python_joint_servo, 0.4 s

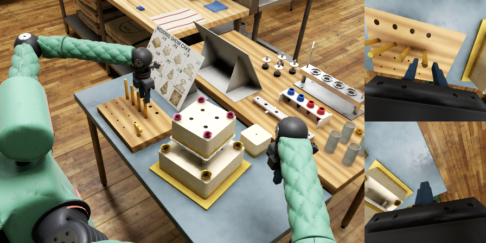R joints 114 61 -103 112 -76 93 -115, 697 -343 265, 0 0 -100, -26 -97 0, 0. L joints 103 70 -99 120 95 -90 49, 643 383 159, 0 0 -100, -1 -100 0, 36. Torso joints 537. Base. Camera 16 -749 1151, 45 60 -66, 81 -59 1
right.servo_j([1.998, 1.072, -1.801, 1.956, -1.335, 1.624, -2.011])
right.gripper.move(0.000)
left.servo_j([1.791, 1.229, -1.733, 2.100, 1.653, -1.565, 0.860])
left.gripper.move(0.036)
torso.move(0.537)
base.move(0.000, 0.000, 0.000)

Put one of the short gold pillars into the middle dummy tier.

right.servo_j([1.999, 1.072, -1.800, 1.956, -1.334, 1.625, -2.011])
left.servo_j([1.780, 1.227, -1.783, 2.105, 1.613, -1.518, 0.866])
torso.move(0.536)
